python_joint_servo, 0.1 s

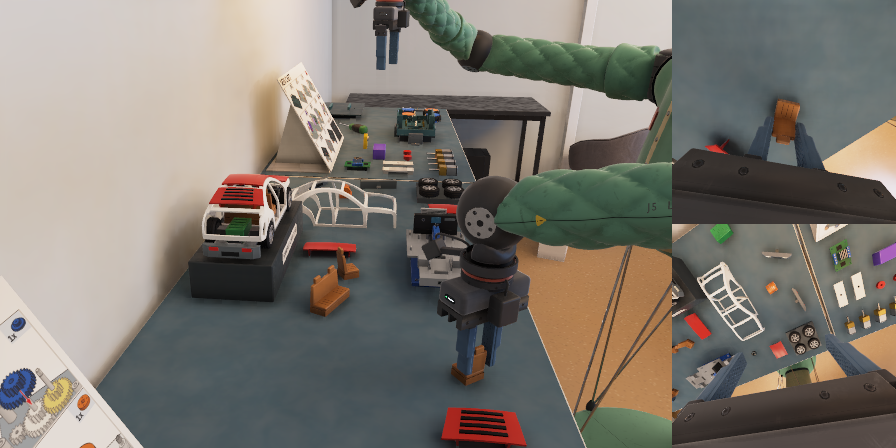R joints 91 27 -65 99 -85 115 -107, 739 -35 1187, 0 0 -100, 0 -100 0, 110. L joints 58 108 -72 125 90 -74 -24, 438 654 887, 0 0 -100, -68 -73 0, 29. Torso joints 606. Camera 418 1312 1336, 29 -88 -38, -95 -32 1
right.servo_j([1.595, 0.474, -1.128, 1.728, -1.476, 2.012, -1.862])
right.gripper.move(0.110)
left.servo_j([1.008, 1.886, -1.253, 2.183, 1.576, -1.285, -0.424])
left.gripper.move(0.029)
torso.move(0.606)

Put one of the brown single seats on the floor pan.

left.servo_j([1.011, 1.889, -1.241, 2.185, 1.586, -1.299, -0.426])
left.gripper.move(0.019)
